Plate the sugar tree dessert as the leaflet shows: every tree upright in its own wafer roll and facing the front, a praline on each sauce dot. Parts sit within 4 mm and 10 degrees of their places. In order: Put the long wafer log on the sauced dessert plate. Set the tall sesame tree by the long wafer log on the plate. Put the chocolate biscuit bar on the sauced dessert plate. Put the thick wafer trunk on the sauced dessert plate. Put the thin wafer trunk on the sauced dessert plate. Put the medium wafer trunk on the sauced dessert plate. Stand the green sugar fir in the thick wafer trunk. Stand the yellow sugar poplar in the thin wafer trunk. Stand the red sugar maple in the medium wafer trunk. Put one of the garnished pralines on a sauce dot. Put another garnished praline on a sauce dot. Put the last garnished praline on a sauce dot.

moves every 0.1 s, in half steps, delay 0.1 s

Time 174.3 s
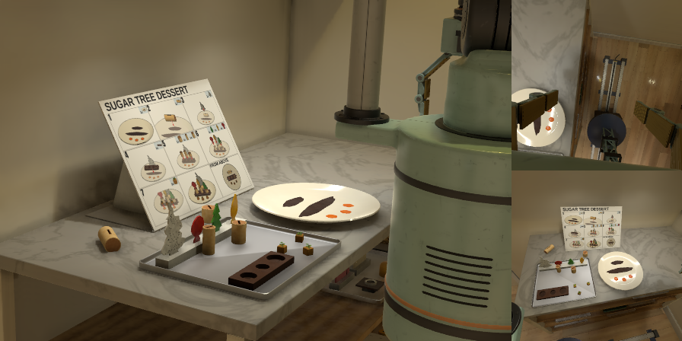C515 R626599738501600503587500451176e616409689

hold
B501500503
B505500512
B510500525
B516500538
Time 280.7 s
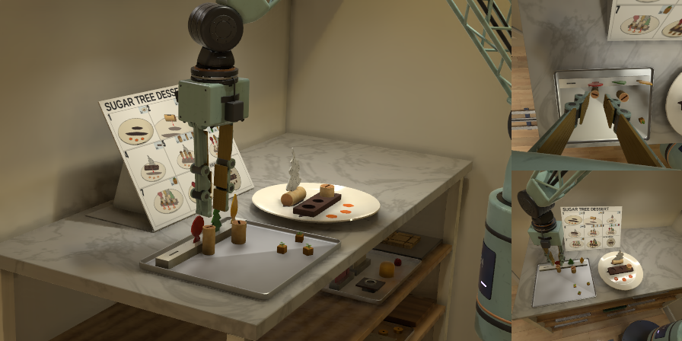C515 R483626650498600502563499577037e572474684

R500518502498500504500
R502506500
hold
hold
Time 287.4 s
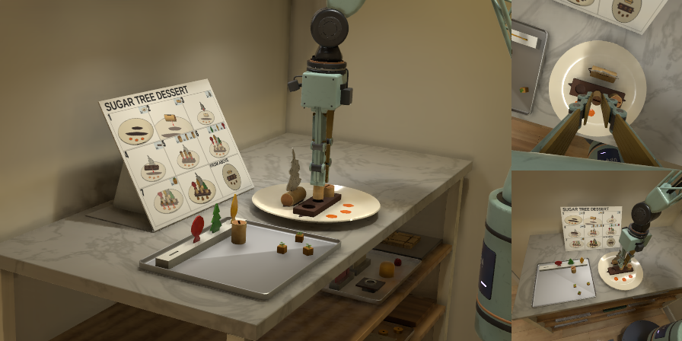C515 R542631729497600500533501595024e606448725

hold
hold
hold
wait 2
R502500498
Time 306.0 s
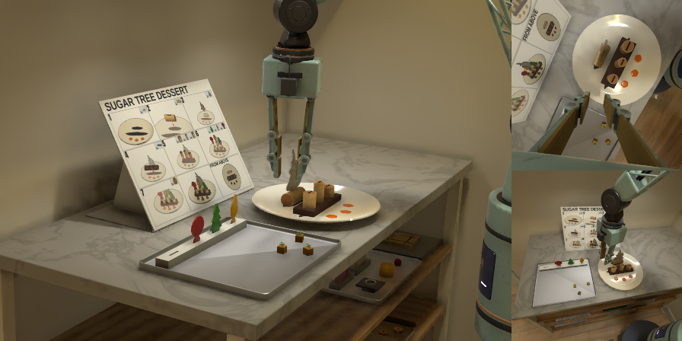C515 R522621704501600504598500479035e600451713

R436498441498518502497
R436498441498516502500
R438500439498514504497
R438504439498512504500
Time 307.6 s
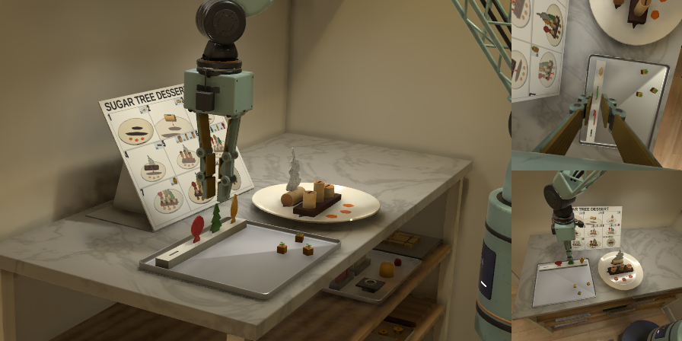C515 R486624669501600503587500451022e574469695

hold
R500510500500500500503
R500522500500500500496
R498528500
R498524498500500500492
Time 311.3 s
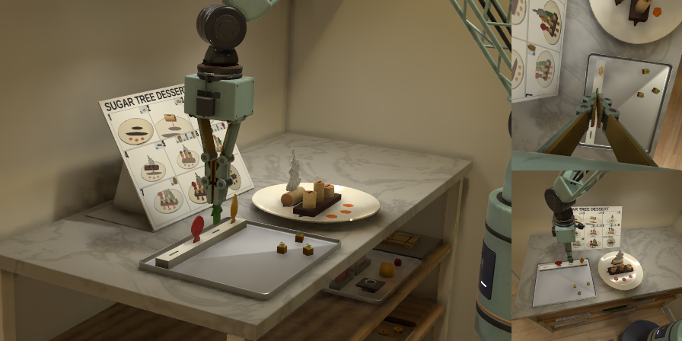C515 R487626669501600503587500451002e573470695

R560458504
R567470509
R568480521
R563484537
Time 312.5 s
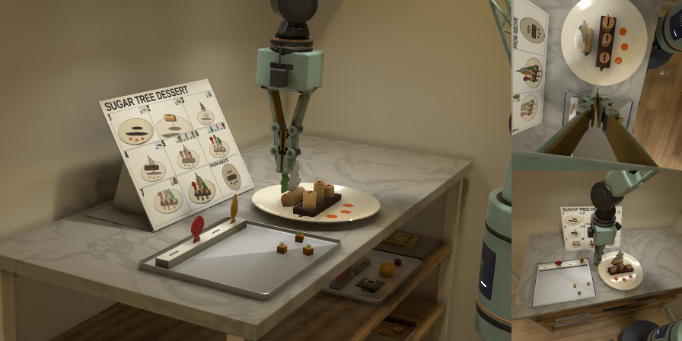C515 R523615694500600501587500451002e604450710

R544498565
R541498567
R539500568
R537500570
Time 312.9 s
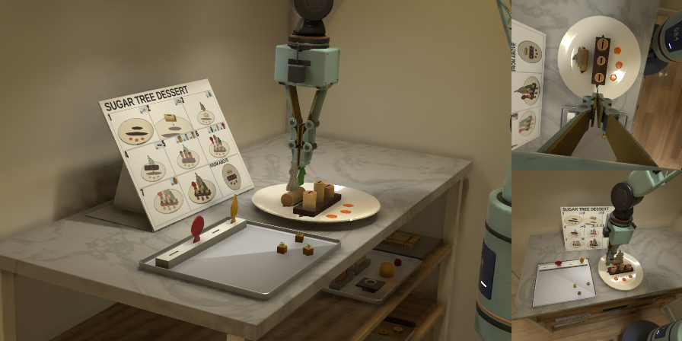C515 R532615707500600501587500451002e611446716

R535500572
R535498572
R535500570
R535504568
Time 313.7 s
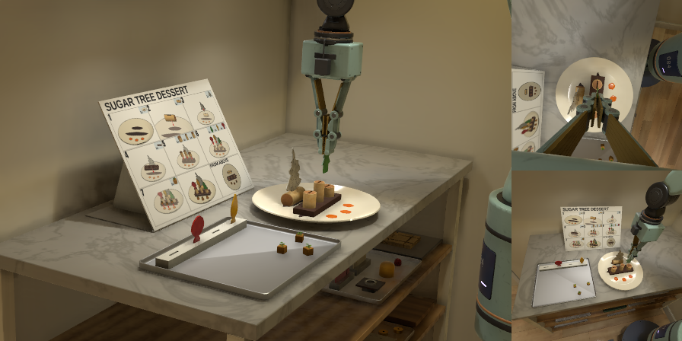C515 R548615737500600501587500451002e623442728

R507536515
R502528504
R500516500
hold
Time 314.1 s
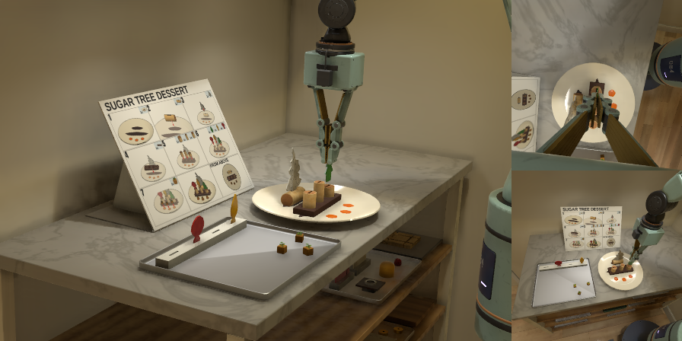C515 R550622739502600503587500451002e618444730

hold
hold
hold
R498502502
R498506502
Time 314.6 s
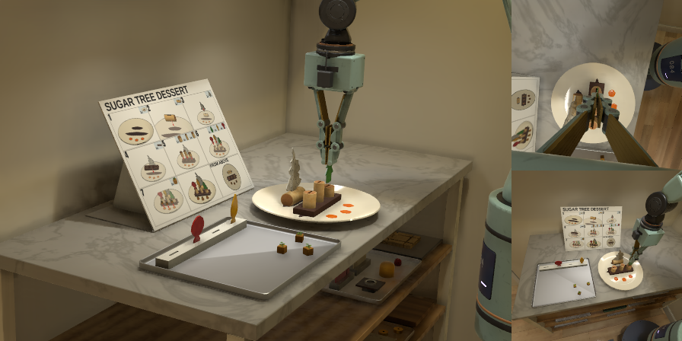C515 R550622739501600503587500451002e618444730

R498508502
R500508502
hold
R500502500
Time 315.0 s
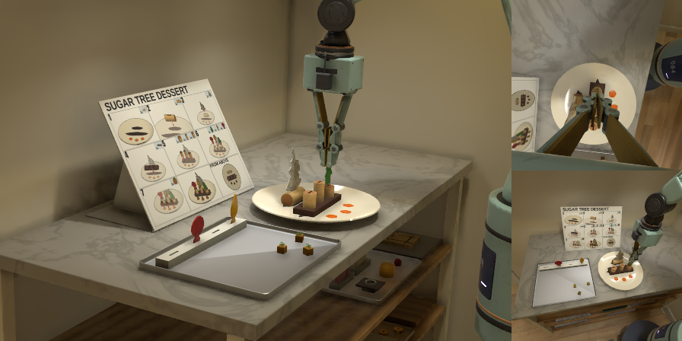C515 R549623740502600503587500451002e616445730

hold
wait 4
R500502500
hold
R500504500
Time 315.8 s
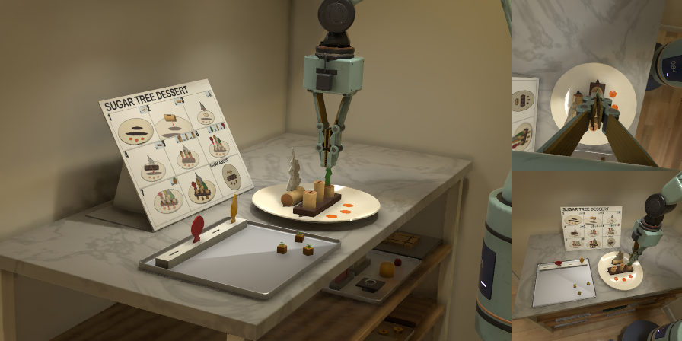C515 R549624740501600503587500451002e616445730

hold
R500504500
hold
R500504500
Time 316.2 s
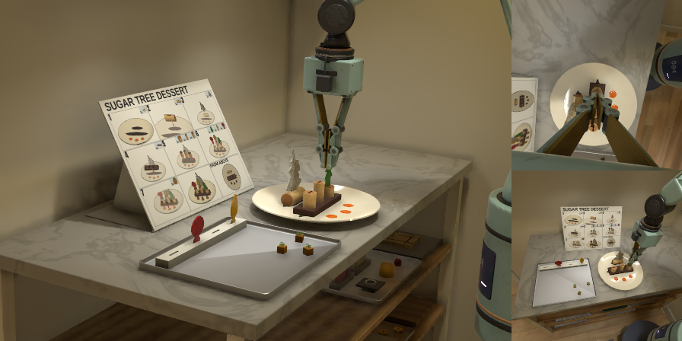C515 R549624740501600503587500451002e615445730

R500504500
R500506500
R500506500
R498506500
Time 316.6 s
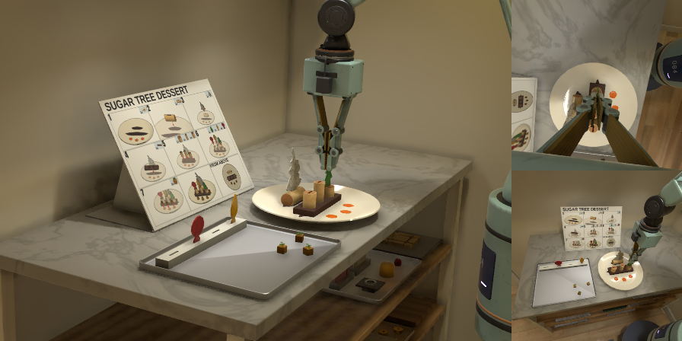C515 R550625740502600503587500451002e614445731

R498506500
R500506500
R500506500
R500504500
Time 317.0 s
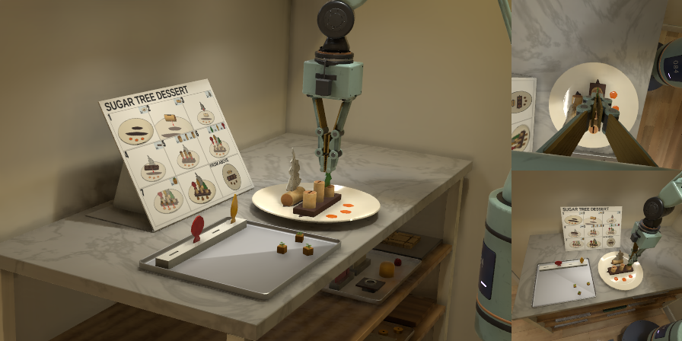C515 R549627740502600503587500451002e613446731

R500504500
hold
R500502500
R500502500
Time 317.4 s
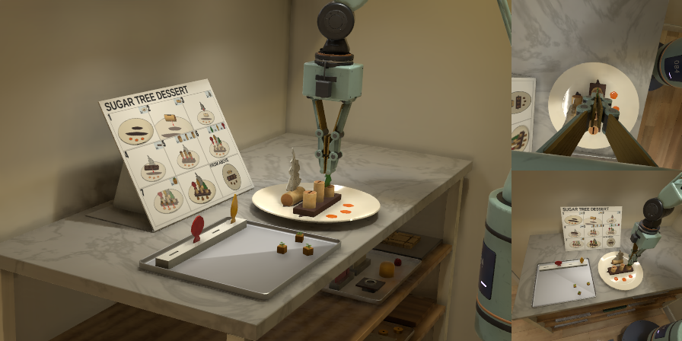C515 R549628740501600503587500451002e612446731

hold
R500502500
hold
hold
hold
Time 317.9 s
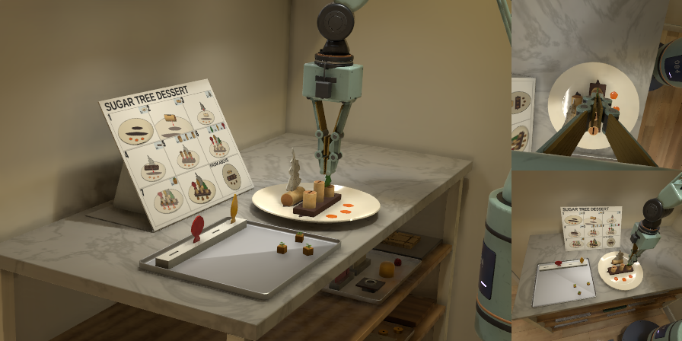C515 R549628740501600503587500451002e611446731

R500502498
hold
R500502500
R500500500
hold
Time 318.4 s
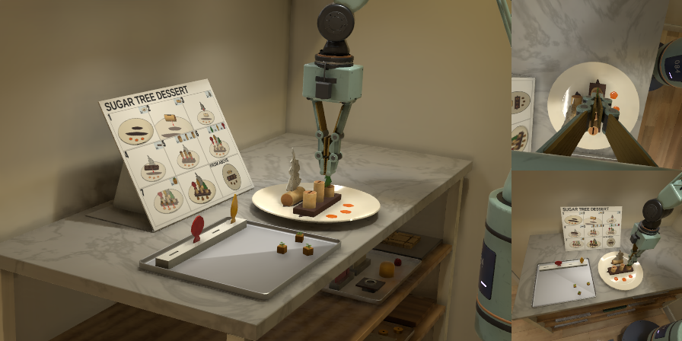C515 R549628740501600503587500451002e611447731

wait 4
R500500500500500500508
hold
R500500502500500500514
R500500502500500500504
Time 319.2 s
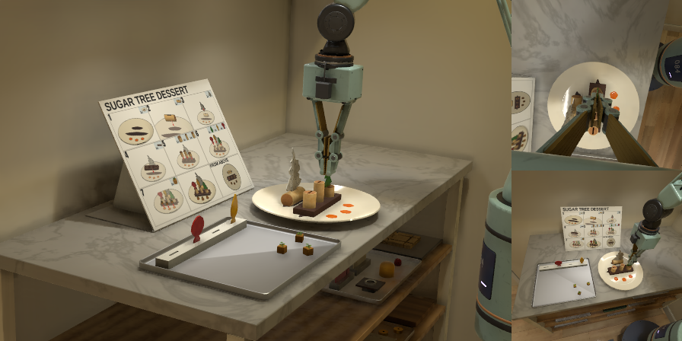C515 R549628739501600503587500451002e611447731

R500500500500500500504
hold
hold
hold
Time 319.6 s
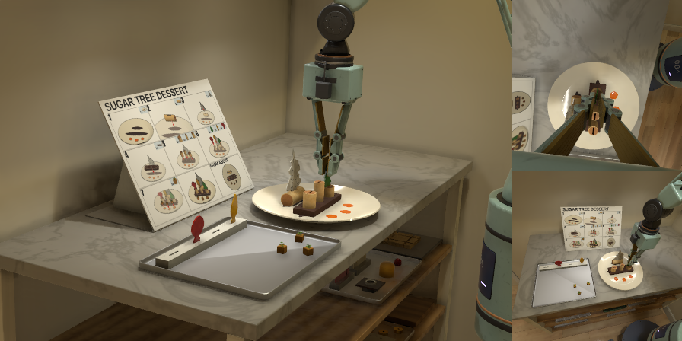C515 R549628740501600503587500451014e611447731

hold
hold
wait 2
R500488500
R500474500
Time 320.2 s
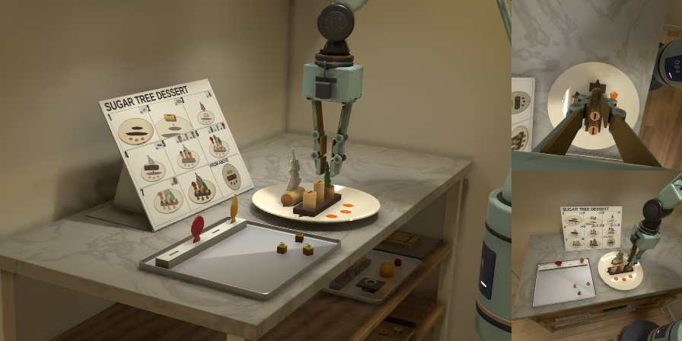C515 R549628740501600503587500451023e611447731

R502458500
R498448498
R493440487
R485444470
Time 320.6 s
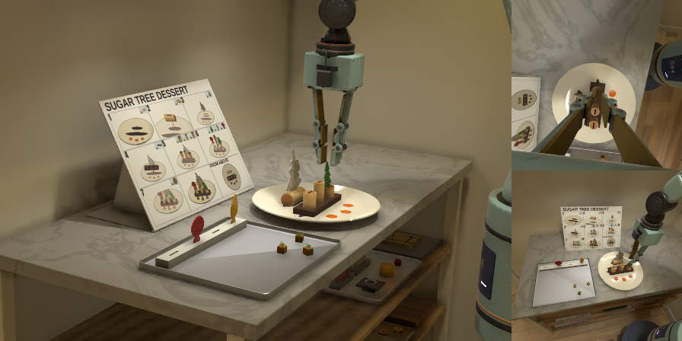C515 R549620740501600503587501451023e619444730

R473466451
R465490434
R458504425
R462504424
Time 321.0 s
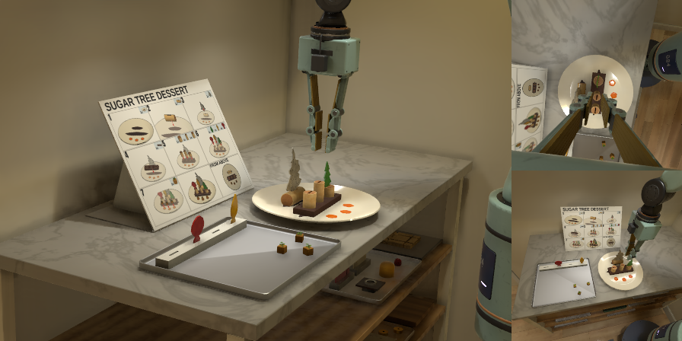C515 R544612730501600504587501451023e622442725

R461506428
R459508427496498502500
R457508427
R455508429
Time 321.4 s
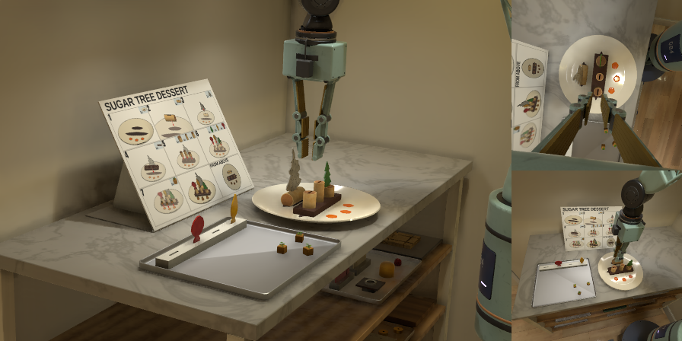C515 R535613714502600504587501451023e615445719

R446508440
R435508449
R426508454
R424508456
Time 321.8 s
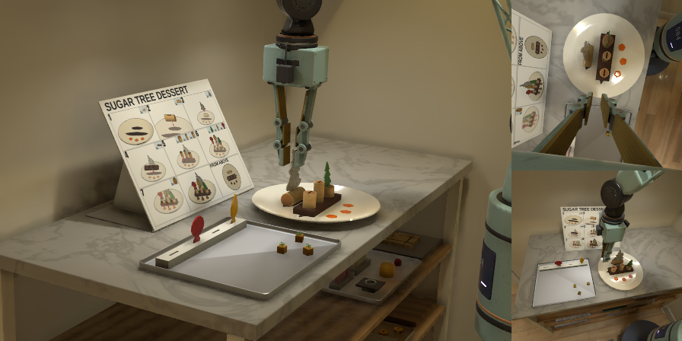C515 R524614701502600504588500452023e605449713

R424508456498500504500
R426506456
R428508456
R430512461
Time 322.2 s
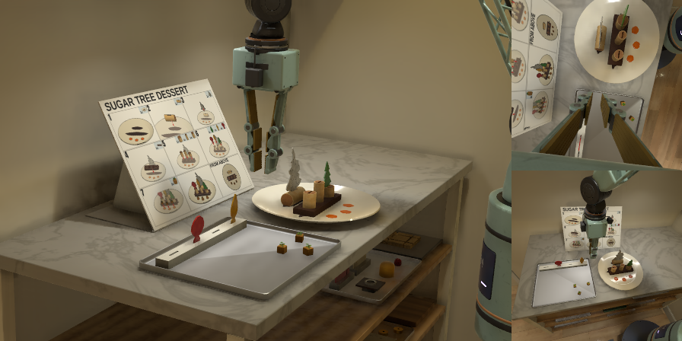C515 R508615692502600504587500452023e593455708

R443522470
R460530480
R481534488
R496528496
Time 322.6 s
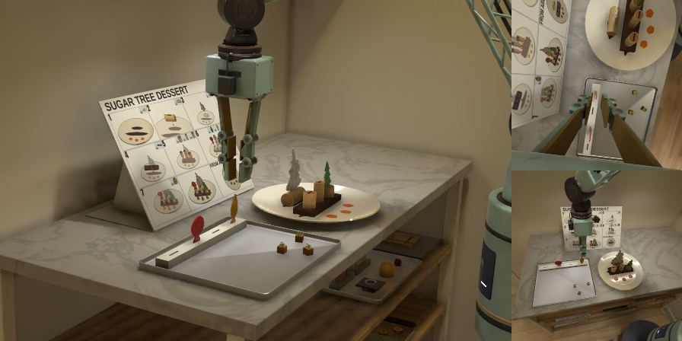C515 R496619685502600504588500452023e583462704

R502518500
R502506500
hold
hold
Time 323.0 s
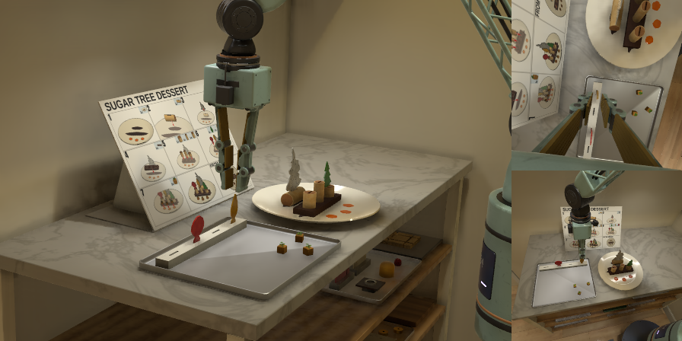C515 R495623685501600503588501452023e581463704

hold
R500512500500500500503
R500522500500500500497
R500528500
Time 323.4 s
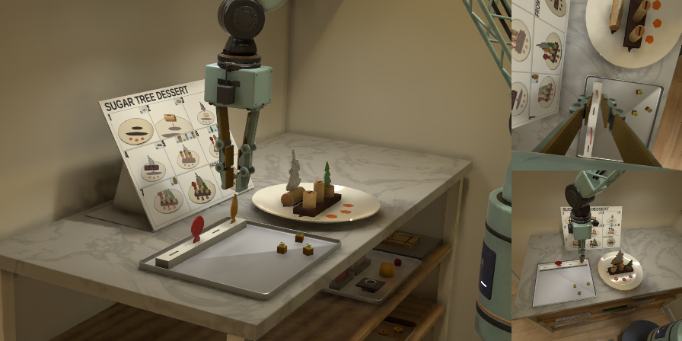C515 R495624685500600503588501452023e581463703

R500524498500500500492
R500524498
R500526500
R500526500
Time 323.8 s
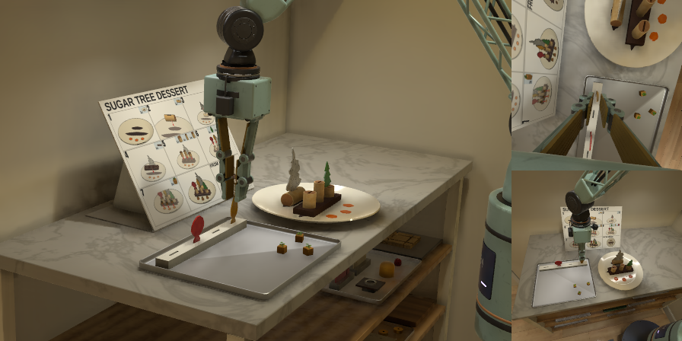C515 R495630685501600503588501452017e578466703

R500522500
R500512500
R500504500500500500503
hold
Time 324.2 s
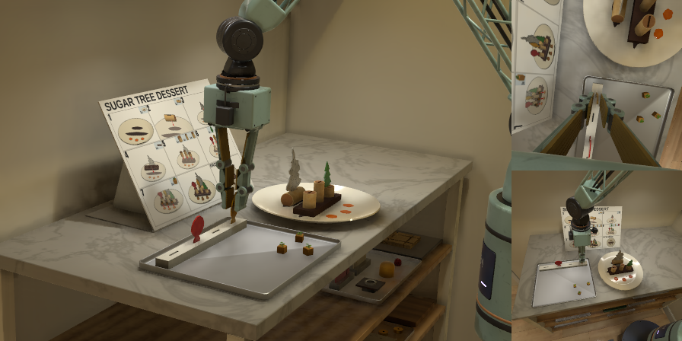C515 R495634685501600503588501452017e575468702

hold
R500500500500500502496
hold
hold
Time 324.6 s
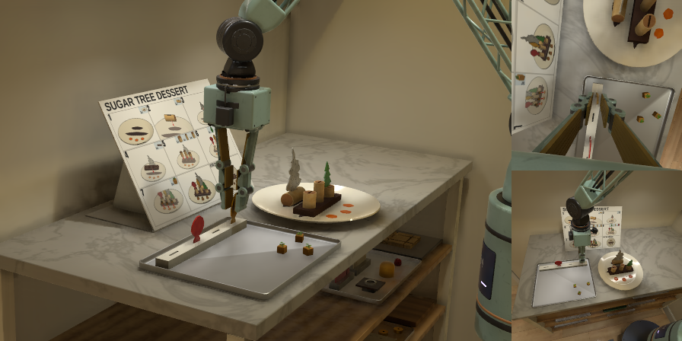C515 R495634685501600503588501452019e575468702

hold
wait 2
R500500500500500500484
hold
hold
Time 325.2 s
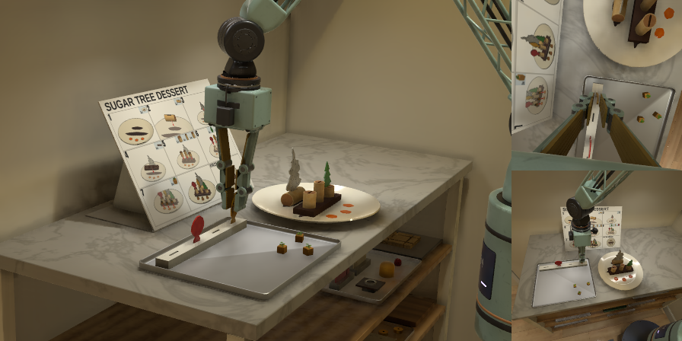C515 R495634685500600503588501452014e575467702

hold
hold
hold
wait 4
R500496500
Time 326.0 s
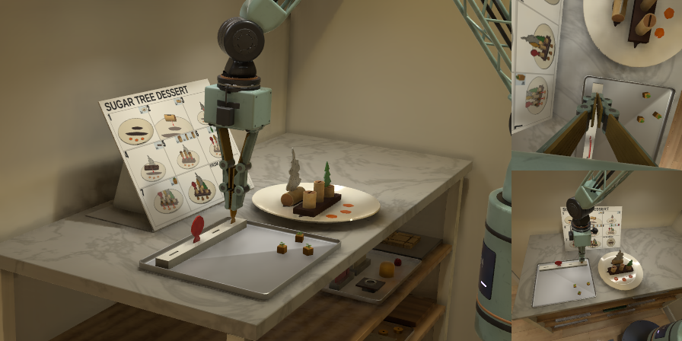C515 R495634685500600503588501452002e575467702

R500492500
R500486500
R500484500
R500482500
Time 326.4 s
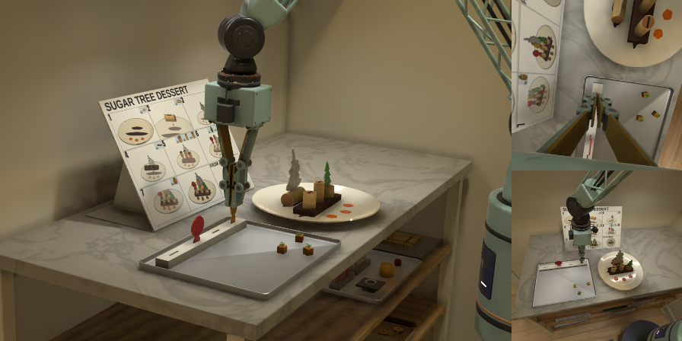C515 R495632685500600503588501452002e576467702

R498480500
R500474500500500498500
R504466500
R520454502
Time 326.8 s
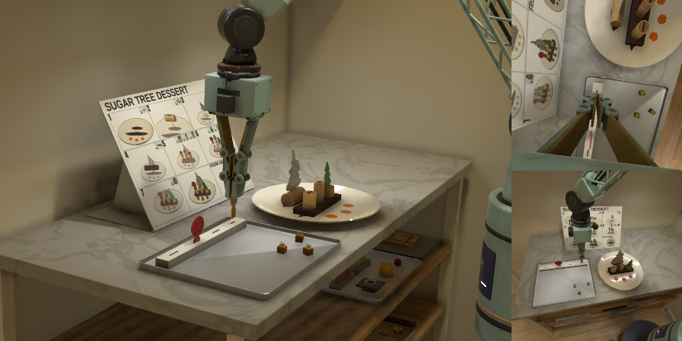C515 R495627685501600503588501452002e579465703

R538446504
R555450510
R563462515
R568472527
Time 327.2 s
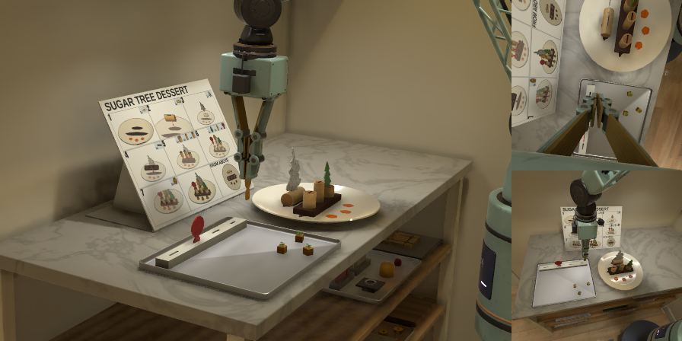C515 R504617686499600503588502452002e589458705

R567478537
R566482545
R563484549
R561484553
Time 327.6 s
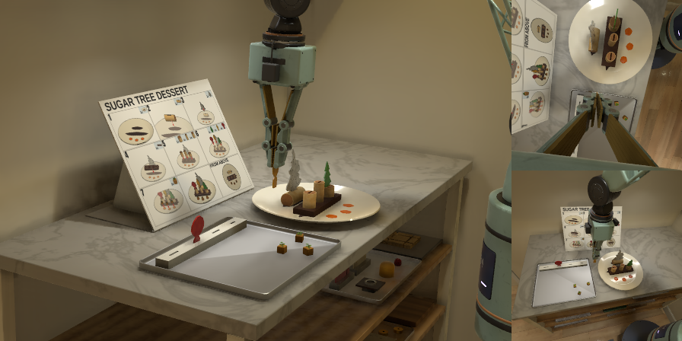C515 R519612694499600502588502452002e603451710

R561486555
R556490558
R548494563
R541498569
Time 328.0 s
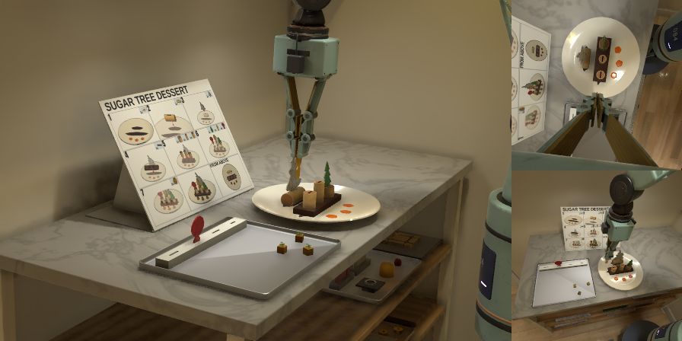C515 R531609706499600502588501452002e614445716

R539500572
R537502574
R535502570
R530514555
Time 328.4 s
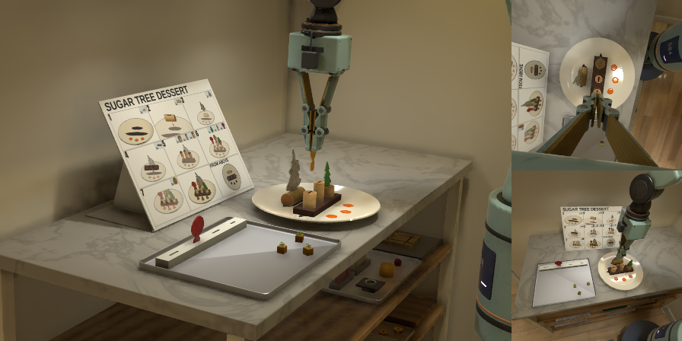C515 R540609721500600501588501452002e621443722

R522526538
R512530521
R503524508
R500516500
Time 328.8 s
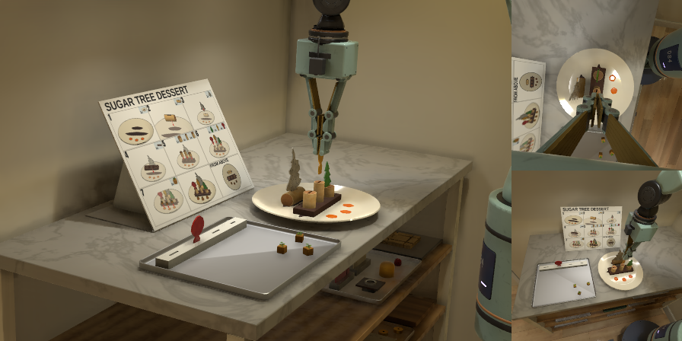C515 R544614728501600502587500452002e621443725

hold
R500500500
hold
hold
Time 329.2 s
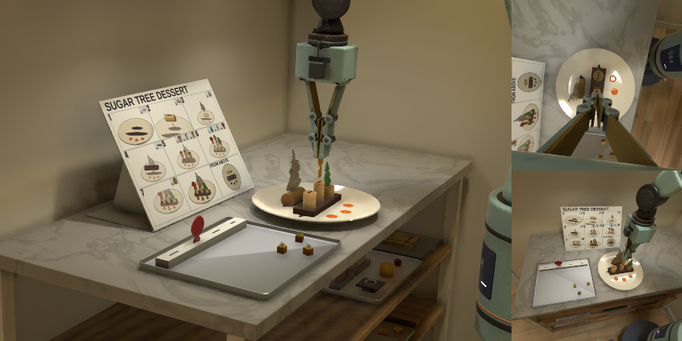C515 R544615728501600503588501452002e620443725

hold
R502502500
R502506502
R500508502
R500508502
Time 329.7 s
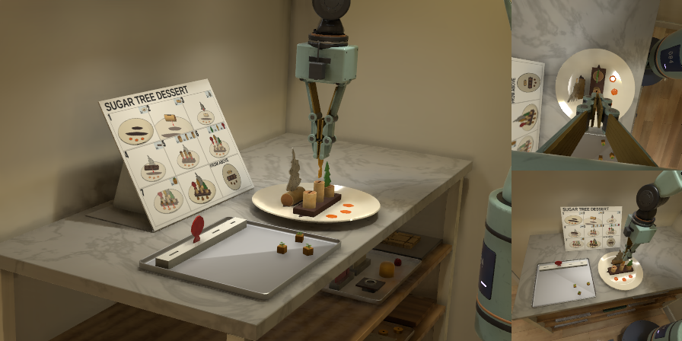C515 R544616728501600503588501452002e619443725

R500508502
R500508502
hold
hold
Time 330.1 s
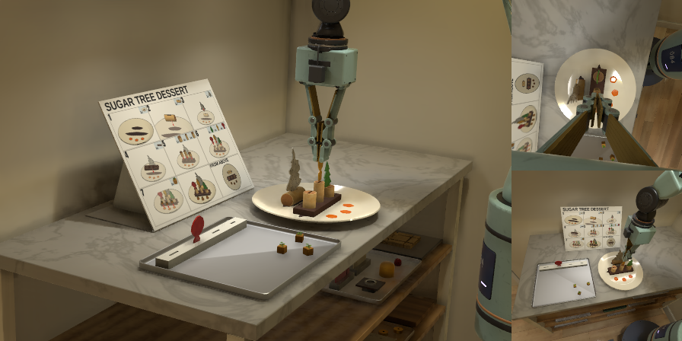C515 R544618728501600503588501452002e618444725

hold
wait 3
R500502500
R500504500
R500504500
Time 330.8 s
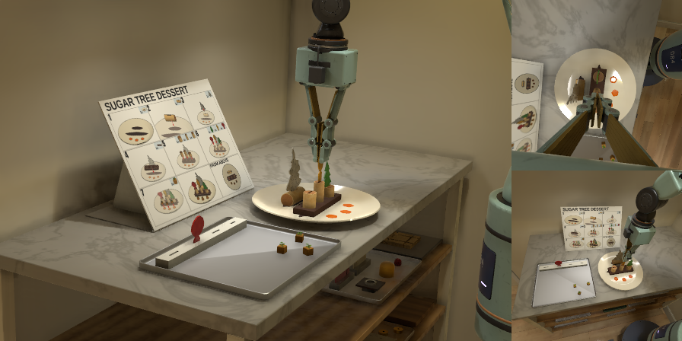C515 R544618728501600503588501452002e618444725

R500504500
hold
R500504500
R500504500
